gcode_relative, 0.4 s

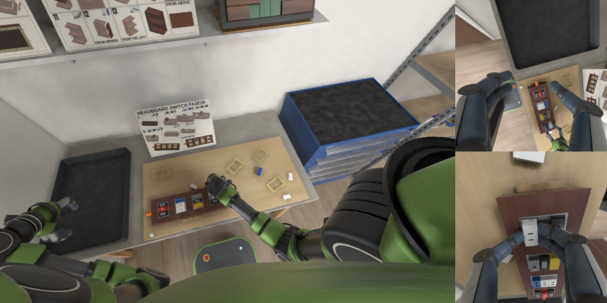R 420 -16 67, -2 12 -99, -100 0 2, 19, tips 0 -19 145, 12 17 147, -12 17 146. L 336 464 380, 20 14 -97, 93 -33 14, 59, tips 0 39 145, 12 -38 147, -12 -38 146. Base. Head -14 59. Camera 98 -15 1010, 50 -12 -86, -24 -97 0

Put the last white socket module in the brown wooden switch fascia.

T1 G91 G1 X0.0 Y0.0 Z0.0 A0.0 B0.0 C0.0 S28.2
T1 M100 (thumb) 0.0 -6.6 0.3
T1 M100 (index) 0.0 6.2 0.2
T1 M100 (middle) 0.0 6.2 0.2
